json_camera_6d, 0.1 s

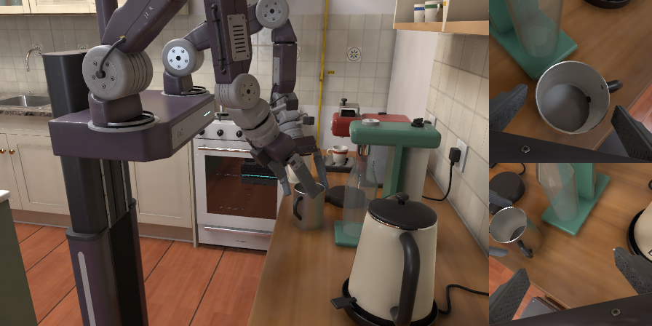R 115 42 851, 49 67 55, 50 30 -81, 110. L 174 70 1069, 22 95 -21, -92 13 -37, 110. Camera 535, 0 -94 -34
{"right": {"position": [0.115, 0.042, 0.851], "rotation": [0.710, -0.677, 0.192, 0.503, 0.296, -0.812], "gripper": 0.110}, "left": {"position": [0.174, 0.070, 1.069], "rotation": [0.322, -0.279, -0.905, -0.920, 0.132, -0.368], "gripper": 0.110}}

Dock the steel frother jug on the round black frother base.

{"right": {"position": [0.115, 0.043, 0.850], "rotation": [0.710, -0.678, 0.192, 0.503, 0.296, -0.812], "gripper": 0.110}, "left": {"position": [0.179, 0.098, 1.066], "rotation": [0.322, -0.281, -0.904, -0.919, 0.138, -0.370], "gripper": 0.110}}
